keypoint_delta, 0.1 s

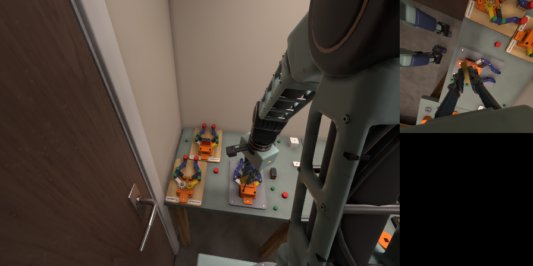R 166 583 344, 1 100 1, -46 0 89, 14. Base. Camera 1536, 0 73 69, 100 0 0

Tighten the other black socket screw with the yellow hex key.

R500501500492501512508501488 B500500500
